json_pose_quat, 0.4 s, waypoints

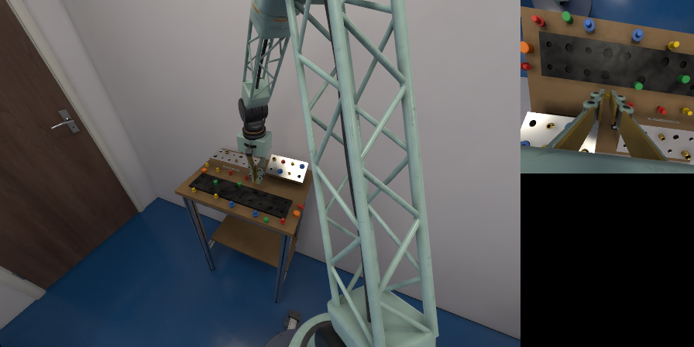R 697 -48 946, 5 -5 -100, 70 71 0, 12. Base. Head -21 39. Camera 60 179 1523, 72 -28 -63, -36 -93 0
{"arm": {"position": [0.697, -0.048, 0.946], "rotation": [0.033, 0.380, 0.924, -0.013], "gripper": 0.012}, "base": [0.000, 0.000, 0.000], "head": [-0.367, 0.682]}

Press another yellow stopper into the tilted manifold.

{"arm": {"position": [0.707, -0.085, 0.973], "rotation": [0.154, 0.377, 0.911, -0.065], "gripper": 0.011}, "head": [-0.365, 0.683]}
